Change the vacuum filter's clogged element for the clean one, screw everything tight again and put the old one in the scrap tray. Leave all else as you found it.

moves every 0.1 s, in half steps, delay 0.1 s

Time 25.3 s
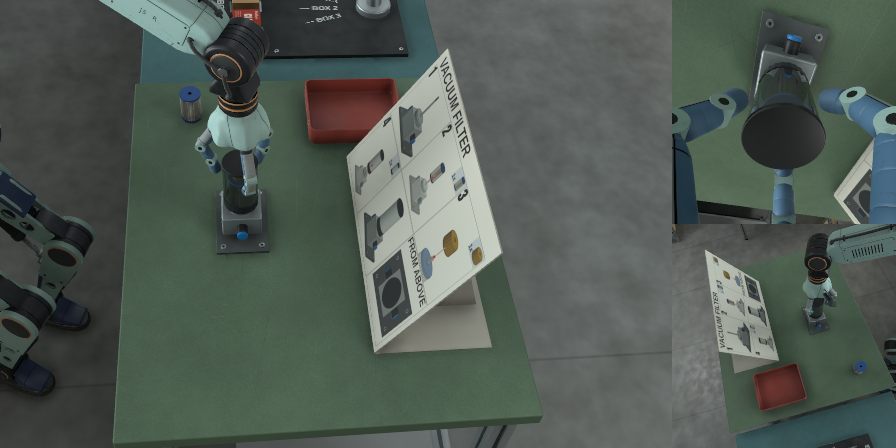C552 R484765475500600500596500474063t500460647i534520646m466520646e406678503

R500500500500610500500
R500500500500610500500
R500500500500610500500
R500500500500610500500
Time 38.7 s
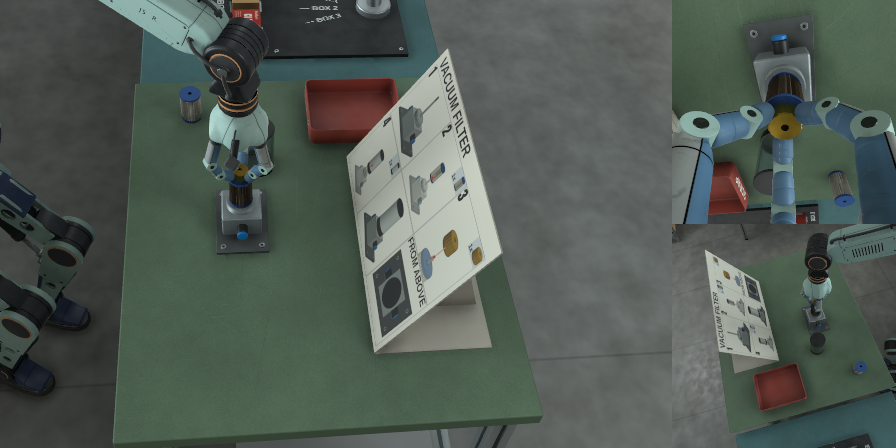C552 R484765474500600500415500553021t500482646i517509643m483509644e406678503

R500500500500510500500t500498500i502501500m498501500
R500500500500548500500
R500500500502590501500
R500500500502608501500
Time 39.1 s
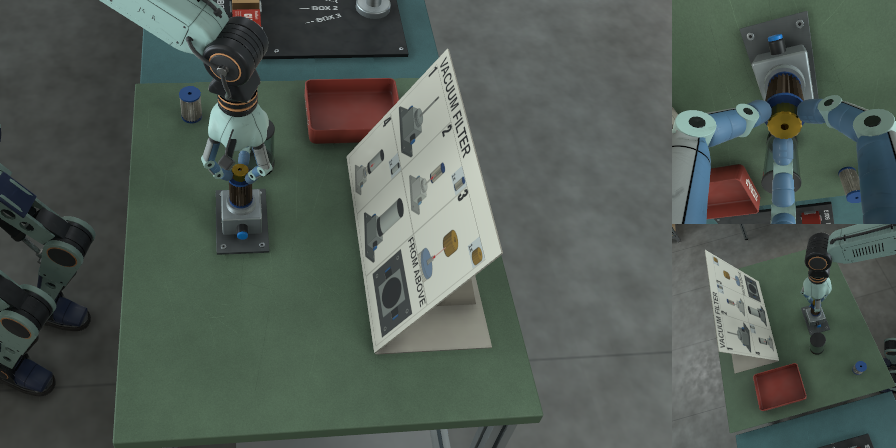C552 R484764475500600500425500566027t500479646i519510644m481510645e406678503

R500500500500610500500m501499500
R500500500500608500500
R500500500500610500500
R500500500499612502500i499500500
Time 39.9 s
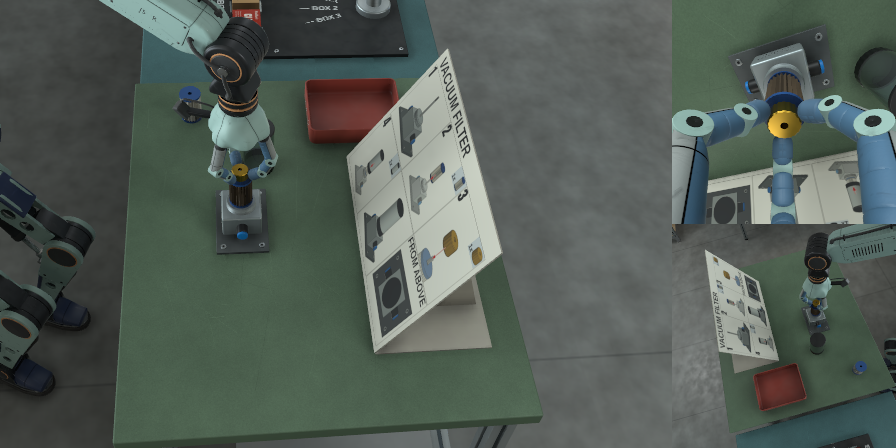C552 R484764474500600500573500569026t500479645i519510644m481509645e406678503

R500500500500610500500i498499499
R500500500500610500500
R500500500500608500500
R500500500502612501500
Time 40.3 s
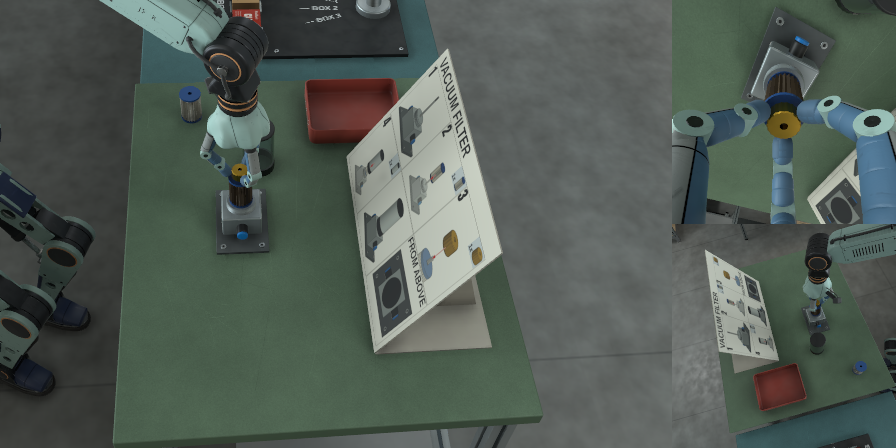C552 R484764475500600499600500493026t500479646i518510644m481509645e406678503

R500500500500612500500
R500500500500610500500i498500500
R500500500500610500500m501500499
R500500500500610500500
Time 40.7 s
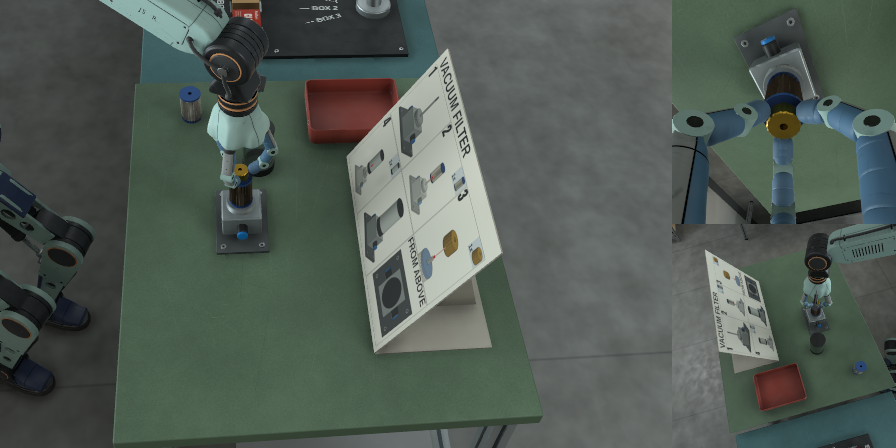C552 R484764475500600500561500421026t500479646i518509644m481510645e406678503

R500500500500610500500
R500500500500610500500t500502499i498499499m501499499
R500500500500612500500m501498499
R500500500500608500500i497499499
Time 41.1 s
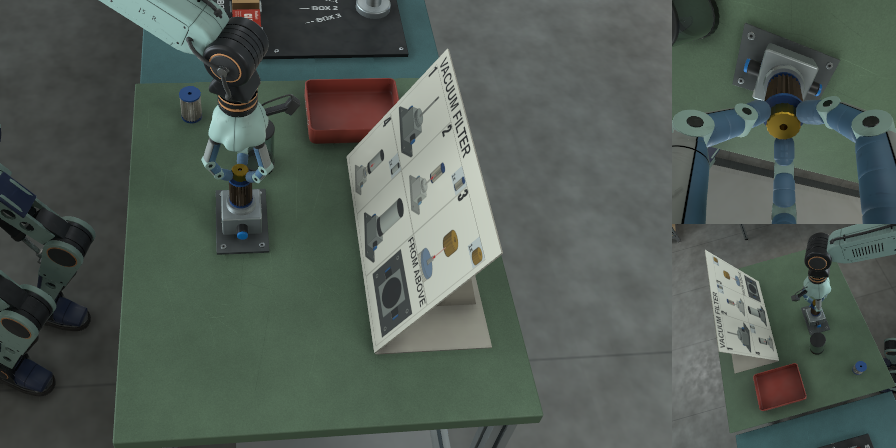C552 R484764475500600500483500402025t500479646i518510644m482511644e406678503

R500500500500608500500t500501500m501498500
R500500500500612500500m501497500
R500500500500610500500i497500499
R500500500502610501500
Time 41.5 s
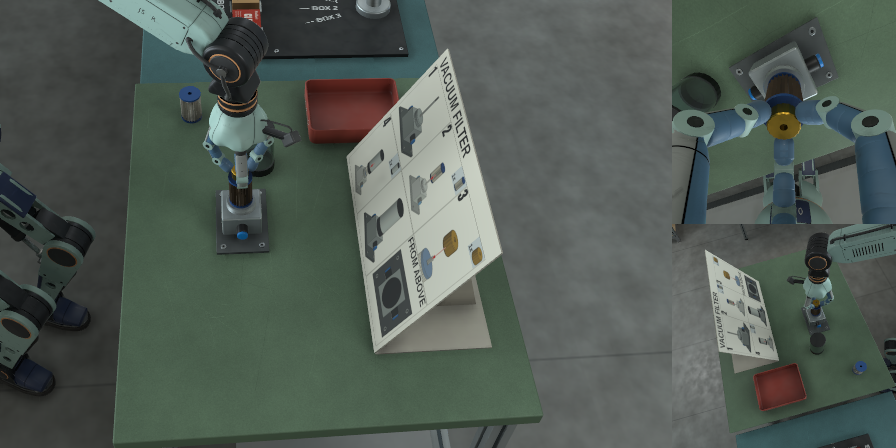C552 R484765474500600500416500446025t500479646i518509644m482510644e406678503

R500500500502604501500
R500500500499564502500
R500500500499524502500
R502500501500504500500m501497499
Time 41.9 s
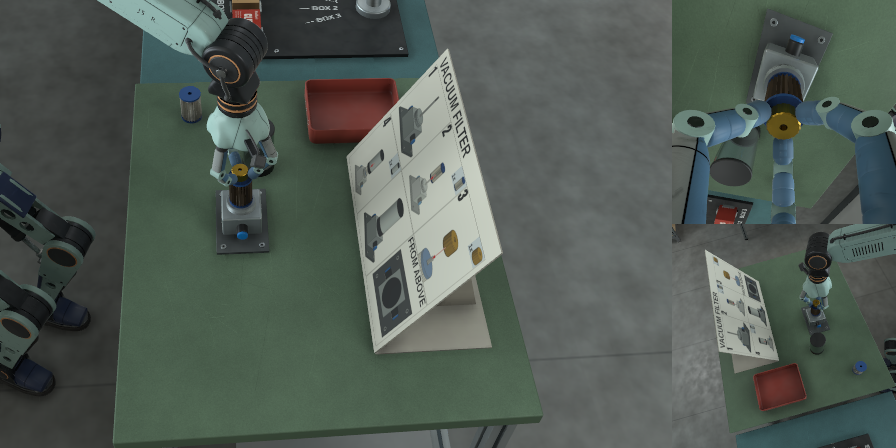C552 R484764474500600500401500512025t500479646i517509644m481510645e406678503

hold
Ri500501501m501500500
R500500500500498500500t500507497i494497498m508497497
Rt500512495i487493494m514493494
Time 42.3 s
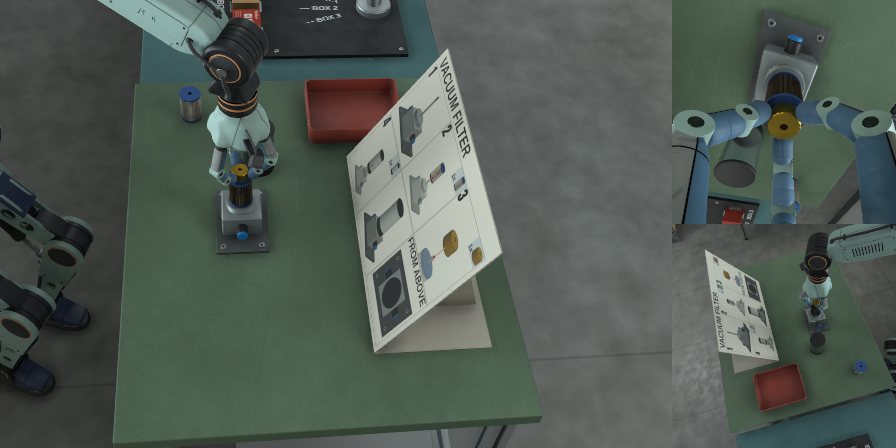C552 R484764474500600500401500514025t500480646i518510644m481510645e406678503

R500500500500498500500t500512494i485492492m515491492
R500500500500490500500t500511495i486492493
R500500500500452500500
R500500500500412500500
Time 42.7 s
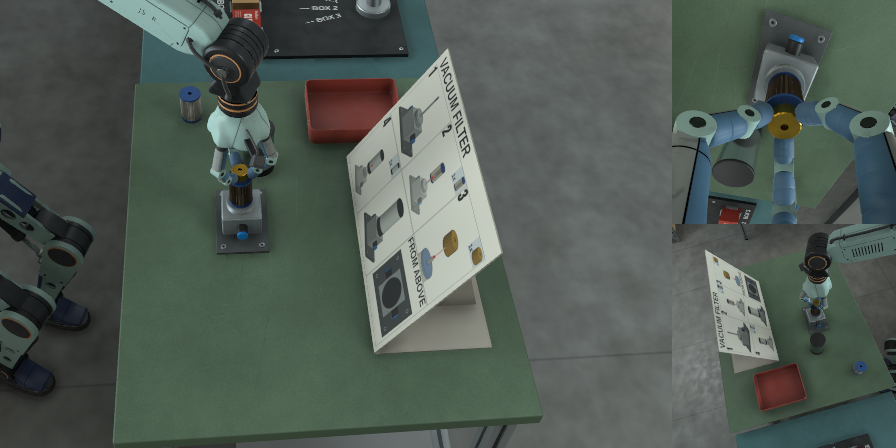C552 R484765474500600500401500510022t500482645i516509644m483509644e406678503

R500500500500392500500t500512495i486491492m516492492
R500500500501390498500t500514493i483490490m519491490
R500500500501390498500t500516492i481488488m521490488
R500500500498392499500t500517491i480487487m522489487
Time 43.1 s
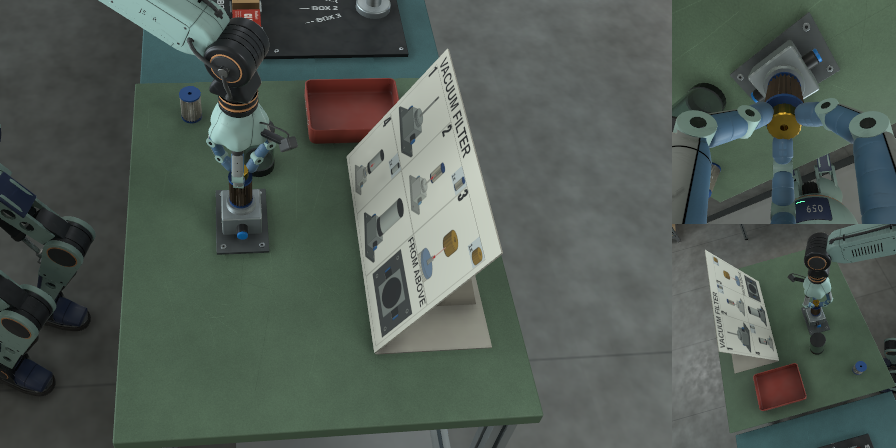C552 R484765475500600500420500440021t500482645i516510644m483509644e406678503

R500498500498388499500
R500498500500388500500
R498500499500388500500
R498500499500390500500
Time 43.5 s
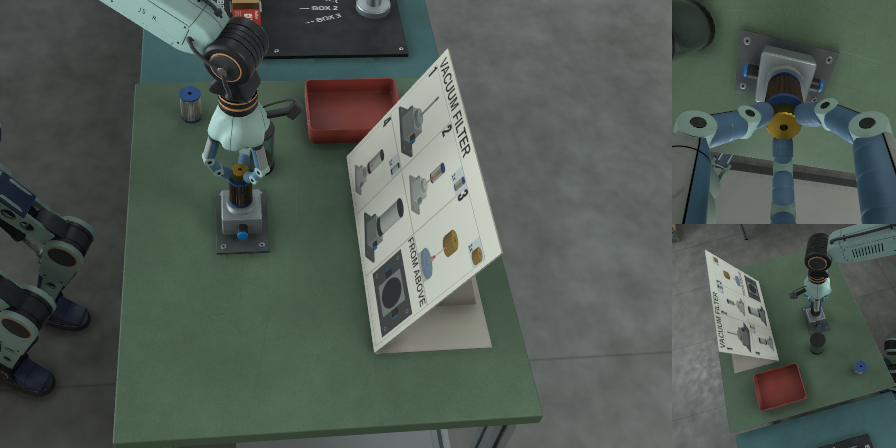C552 R484764475500600500491500400021t500482645i516509644m483509644e406678503

R500498500500388500500
R500498500500390500500
R500500500501390498500
R500500500501390498500
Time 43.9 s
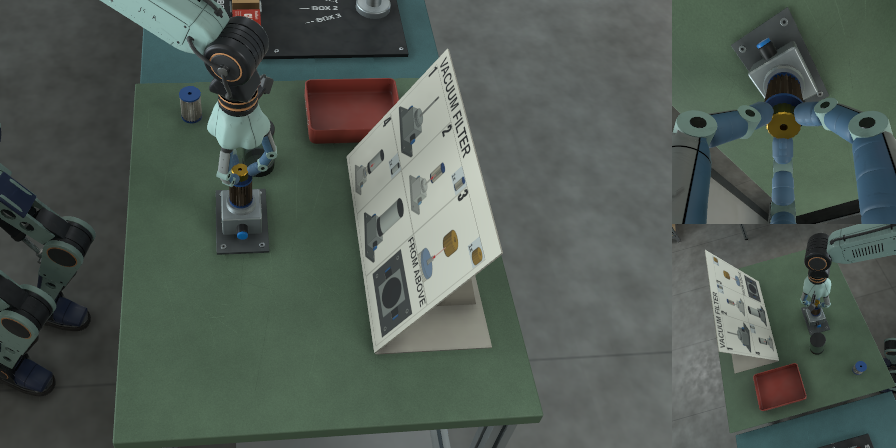C552 R484764475500600500568500426021t500482645i516509644m483509644e406678503

R501498498500390500500
R501500498500388500500
R501500498500390500500
R501498498500390500500
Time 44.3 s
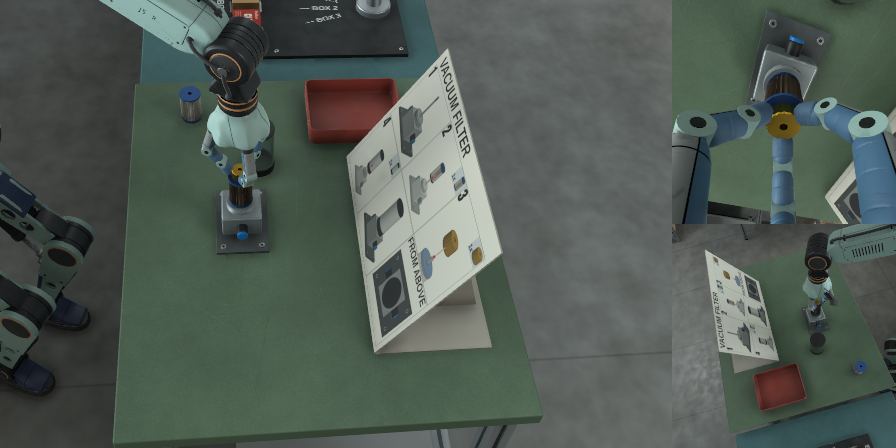C552 R484764475500600500600500500021t500482645i516509644m483509644e406678503

R500500500500390500500
R500500500501390498500
R501498498501388498500
R501500498498390499500
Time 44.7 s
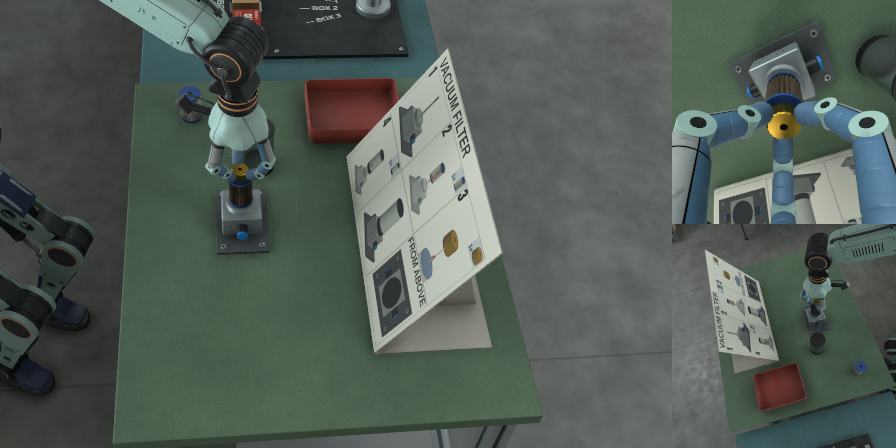C552 R484764475500600500567500575021t500482645i516509644m483509644e406678503

R500500500498388499500
R500498500500390500500
R500500500500390500500
R500500500501390498500
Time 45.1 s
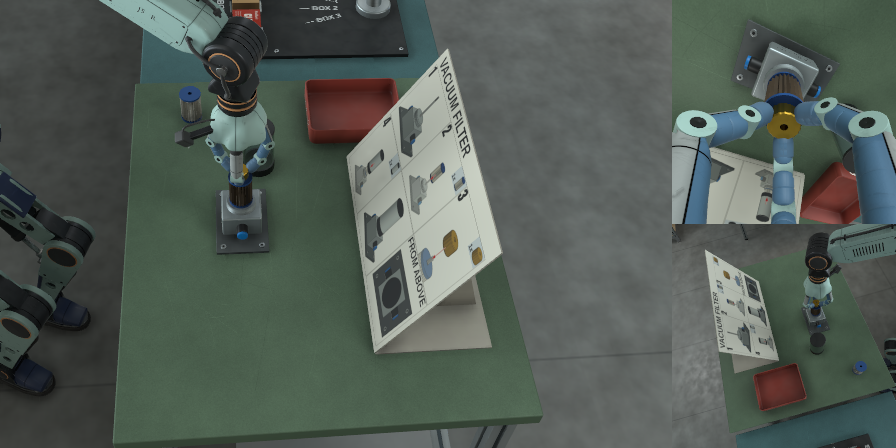C552 R484764474500600500489500599021t500482645i516509644m483509644e405678503

R500498500501388498500
R500500500500396500500
R502500501500434500500t500516492m522490487
hold
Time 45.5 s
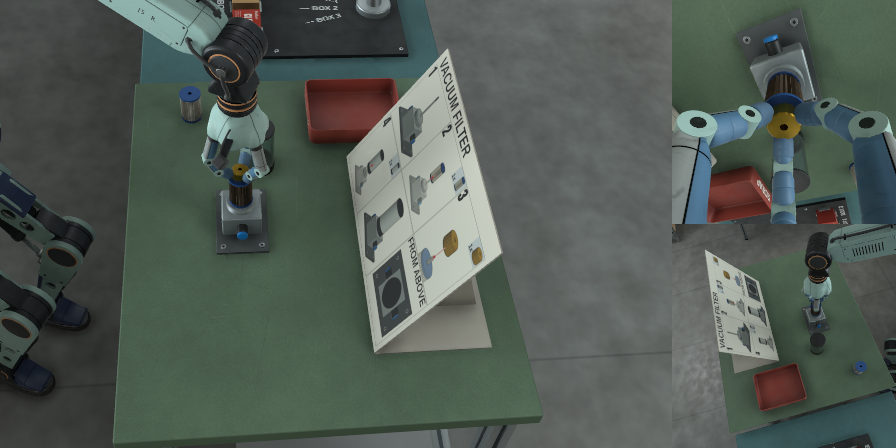C552 R484764474500600500420500560021t500482645i516509644m483509644e406678503

Rt500514494i482489489m519492490
R500500500500500500500t500512495i484490491m516493492
Rt500510496i486491492m514494493
Rt500508496i488493493m512495494
Rt500503499i496497498m504498498
R500500500500502500500t500499500i501500500m499500500
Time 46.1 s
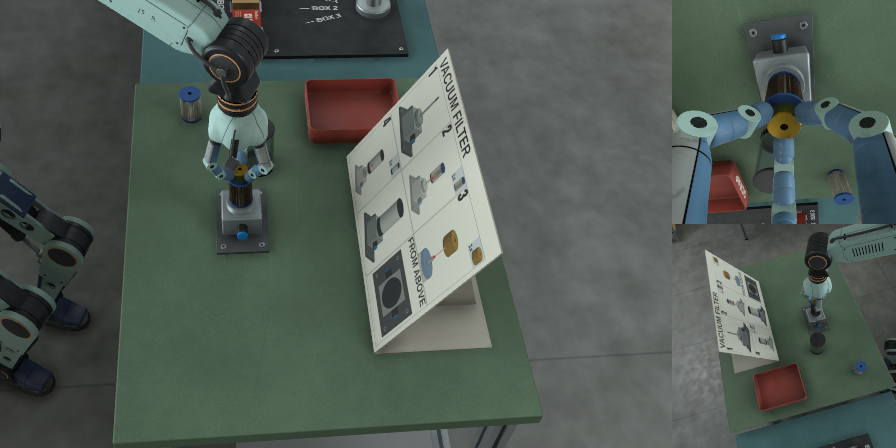C552 R484764474500600500415500552022t500481645i516509644m483510645e406678503

Rt500497500i502501500m498501500
R500500500500510500500
R500500500500548500500
R500500500500588500500
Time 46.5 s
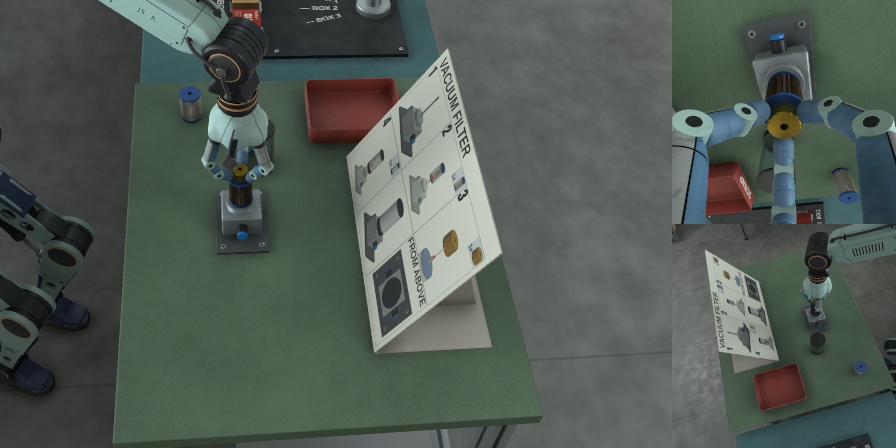C552 R484764474500600500420500559027t500478645i519510644m481511645e406678503

R500500500500606500500
R502500501499610502500m501500500
R502500501499610502500t500498501i501501501m499501501
R500500500500610500500
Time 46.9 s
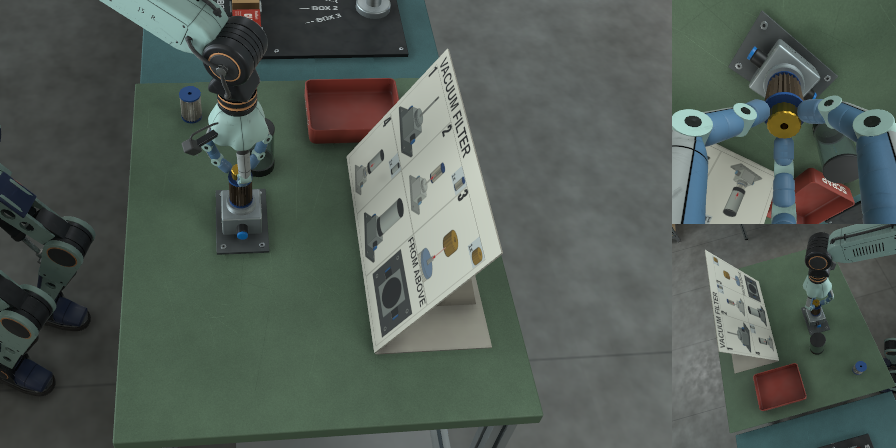C552 R484764475500600500485500599027t500478645i519510644m481511645e405678503

R498500499500612500500
R500500500502610501500t500498500i501501501m498501501
R502500501502610501500i502501501
R500500500500610500500t500498500i502501501m498501501
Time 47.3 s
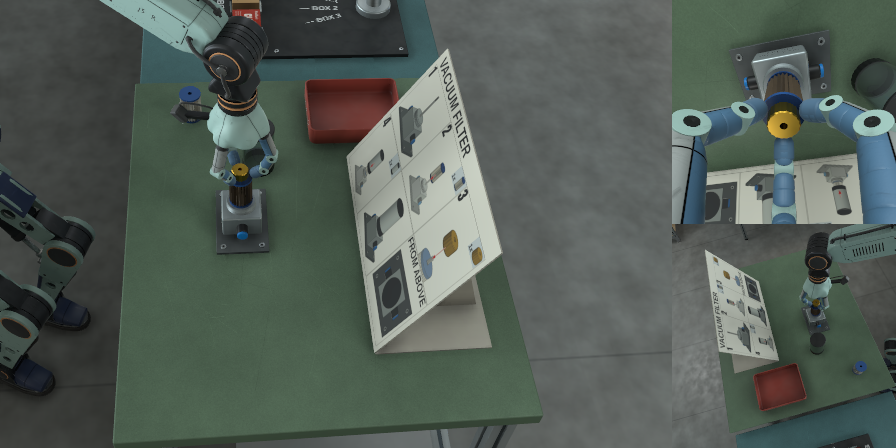C552 R484764475500600500564500576031t500476646i520511646m479512646e406678503

R498500499500610500500
R500500500500610500500
R500500500500610500500i501501500
R500500500500610500500
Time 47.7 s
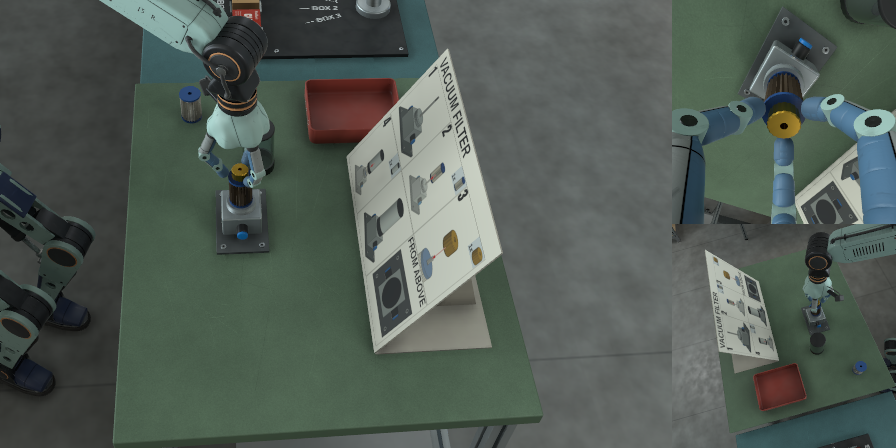C552 R484764475500600500600500504034t500474646i522512646m478512647e405678503

R500500500502610501500
R500500500502610501500
R500500500500610500500
R500500500500610500500
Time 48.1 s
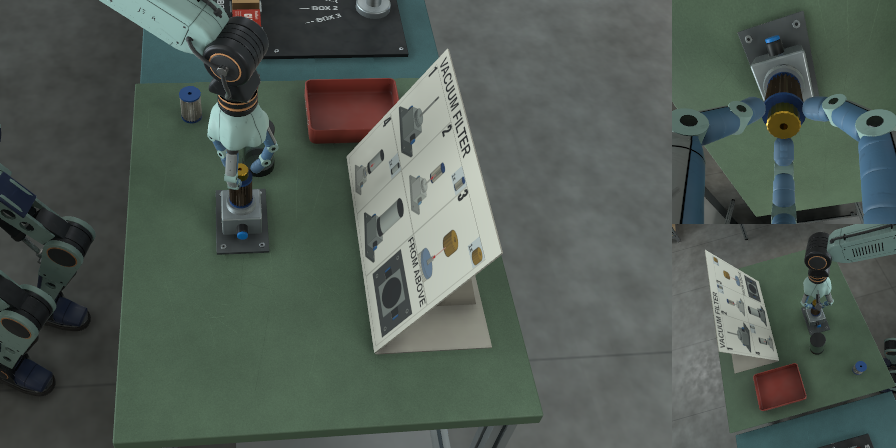C552 R484764475500600500570500428035t500474646i522513646m478513647e406678503

R500500500500608500500
R500500500500610500500
R500500500500610500500
R500500500502612501500
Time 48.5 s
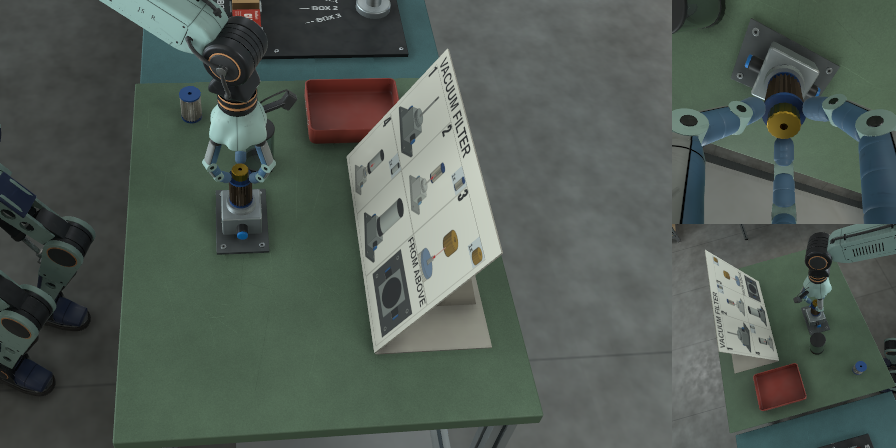C552 R484764475500600500493500400035t500474646i522513646m478513647e405678503

R500500500502610501500
R500500500499610502500
R500500500499610502500
R500500500500610500500
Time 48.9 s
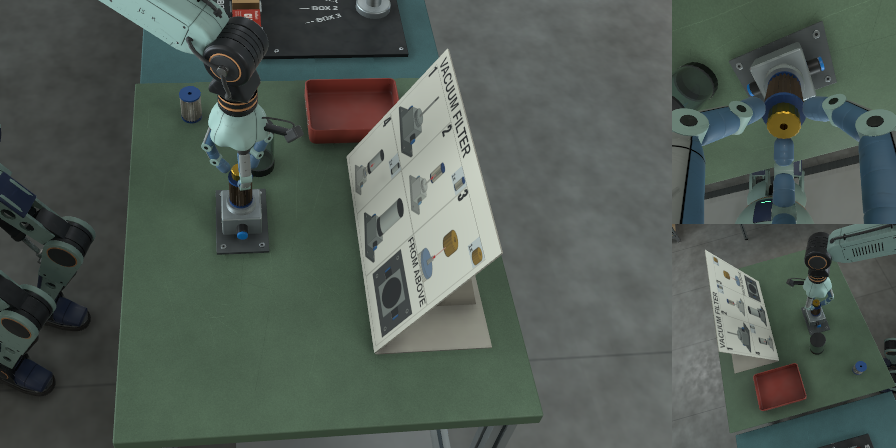C552 R484764475500600500422500438035t500474646i522513646m478513647e406678503

R500500500500610500500
R500500500500604500500
R500500500500564500500
R500500500500524500500
